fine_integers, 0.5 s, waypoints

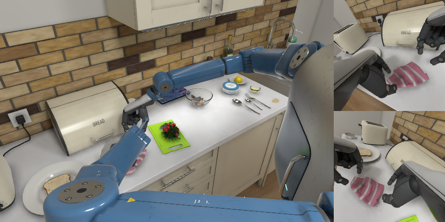R 699 -412 1010, -1 31 -95, 100 4 0, 22, tips 21 36 177, 21 97 178, 9 62 106, -14 57 94, -30 55 85. L 698 -243 984, -8 -31 -95, -100 7 6, 28, tips 22 -32 177, 21 -101 178, 9 -62 105, -14 -57 94, -30 -55 85. Camera 370 439 1765, 16 -80 -58, -98 -19 -2
69918,-41199,100969,-20131,-20855,-3186,2171,2141,3648,17703,2143,9685,17810,915,6214,10575,-1389,5726,9365,-3023,5520,8452,69847,-24270,98376,19554,-20810,2442,2823,2150,-3177,17672,2149,-10085,17832,913,-6176,10550,-1425,-5726,9412,-2992,-5509,8500

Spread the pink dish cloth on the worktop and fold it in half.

70707,-38931,96563,-20159,-20866,-3208,2156,2133,3660,17703,2134,9561,17808,906,6218,10591,-1391,5722,9366,-2960,5529,8384,69184,-24310,96666,24070,-16635,3748,2805,2146,-3286,17672,2141,-9931,17830,915,-6148,10515,-1431,-5735,9399,-2954,-5560,8479
